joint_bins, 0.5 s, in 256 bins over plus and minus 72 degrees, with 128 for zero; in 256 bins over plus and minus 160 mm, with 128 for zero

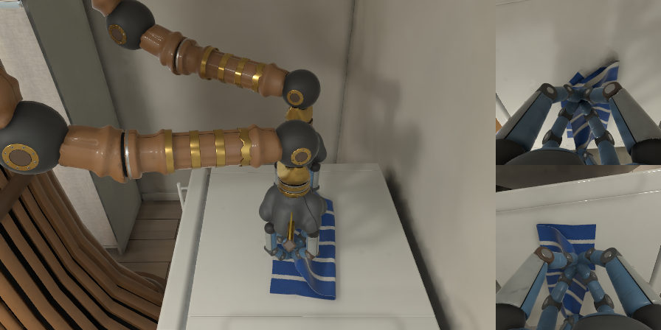R joints -7 14 -5 72 1 -85 -117, 629 -142 87, 0 0 -100, -62 79 0, 0, tips 0 -13 174, 12 -1 174, 1 5 169, -12 1 173. L joints -10 21 -13 62 5 -82 -120, 652 50 88, 0 0 -100, 79 62 0, 3, tips 0 13 175, 8 2 171, 0 -9 172, -12 -2 174. Torso joints 745. Camera 583 -698 768, -5 78 -62, 100 3 -5

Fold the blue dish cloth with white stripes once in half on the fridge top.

125 121 125 129 124 144 135 0 128 128 128 128 128 128 128 128 128 128 128 128 135 116 132 135 137 150 115 0 128 128 128 128 128 128 128 128 128 128 128 128 128
